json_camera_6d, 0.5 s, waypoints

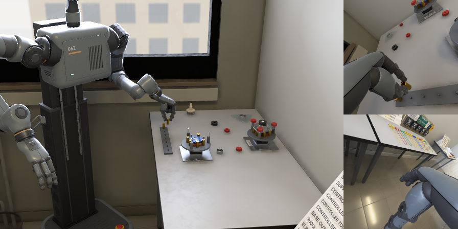R -441 210 1316, -1 92 40, 71 29 -64, 96, tips 17 -13 122, 29 106 123, 6 107 125, -18 107 121. L -19 17 1928, -2 92 40, -89 17 -43, 1, tips 16 -33 124, 24 -58 126, 6 -44 70, -13 -40 62. Base. Camera 883, 1 -92 -40
{"right": {"position": [-0.441, 0.210, 1.316], "rotation": [0.707, -0.275, 0.652, 0.707, 0.292, -0.644], "gripper": 0.096, "thumb": [0.017, -0.013, 0.122], "index": [0.029, 0.106, 0.123], "middle": [0.006, 0.107, 0.125], "ring": [-0.018, 0.107, 0.121]}, "left": {"position": [-0.019, 0.017, 1.928], "rotation": [0.464, 0.364, -0.808, -0.886, 0.172, -0.431], "gripper": 0.001, "thumb": [0.016, -0.033, 0.124], "index": [0.024, -0.058, 0.126], "middle": [0.006, -0.044, 0.070], "ring": [-0.013, -0.040, 0.062]}, "base": [0.000, 0.000, 0.000]}

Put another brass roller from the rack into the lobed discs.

{"right": {"position": [-0.440, 0.210, 1.316], "rotation": [0.707, -0.274, 0.652, 0.707, 0.292, -0.644], "gripper": 0.096, "thumb": [0.017, -0.013, 0.122], "index": [0.029, 0.106, 0.124], "middle": [0.006, 0.107, 0.125], "ring": [-0.018, 0.107, 0.121]}, "left": {"position": [0.048, 0.011, 1.847], "rotation": [-0.119, 0.401, -0.908, -0.993, -0.063, 0.102], "gripper": 0.000, "thumb": [0.018, -0.039, 0.123], "index": [0.024, -0.052, 0.124], "middle": [0.006, -0.044, 0.070], "ring": [-0.013, -0.040, 0.063]}, "base": [0.000, 0.000, 0.000]}
